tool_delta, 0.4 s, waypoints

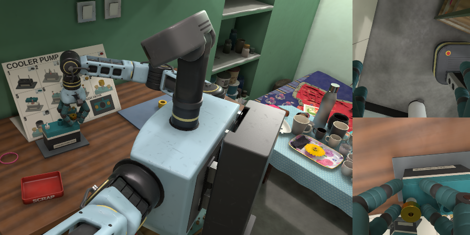R -299 695 997, 0 100 1, -85 0 -53, 18, tips 18 -17 131, 19 17 131, -19 19 131, -19 -21 131. L -400 590 313, 0 100 0, 44 0 90, 112, tips 19 66 131, 19 -66 131, -19 -66 131, -19 66 131. Base. Camera 811, 6 55 84, 99 -11 0

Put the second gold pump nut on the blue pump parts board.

R500500500500500500486t500508500i500492500m500501500r500499500 L500500500 B500500500
